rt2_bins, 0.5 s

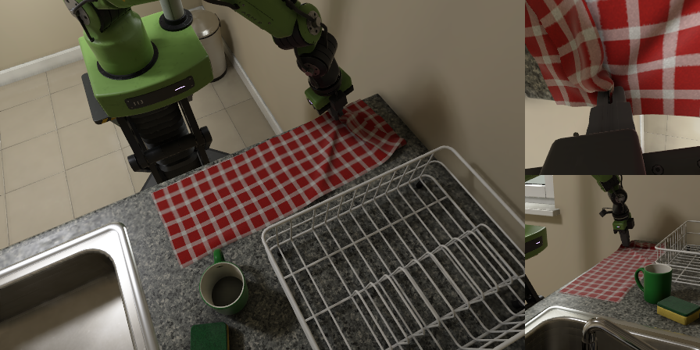R 340 417 944, 1 34 -94, 7 -94 -34, 3. Camera 772 44 1598, -47 17 -87, 43 90 -5

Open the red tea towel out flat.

0 124 129 117 68 130 127 255
